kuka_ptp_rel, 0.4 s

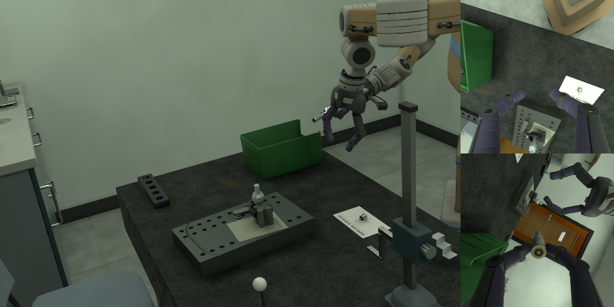R joints 47 5 -91 86 15 -15 22, 402 195 185, 45 89 -10, -34 28 90, 18, tips 0 -16 146, 0 19 146. L joints 107 64 -109 129 -74 -8 129, 350 352 155, 23 -4 -97, -88 42 -23, 40, tips 0 28 146, 0 -28 146. Torso joints 583. Camera 30 1615 698, 41 -83 -39, -91 -39 -13

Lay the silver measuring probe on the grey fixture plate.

R: PTP_REL {A1 0.15, A2 0.02, A3 0.10, A4 0.33, A5 -0.14, A6 -0.34, A7 0.04}
R: GRIP(3.5)
L: PTP_REL {A1 5.13, A2 -8.98, A3 4.73, A4 -0.16, A5 2.92, A6 2.95, A7 11.73}
L: GRIP(40.0)
SET_torso({t1 -1.8})
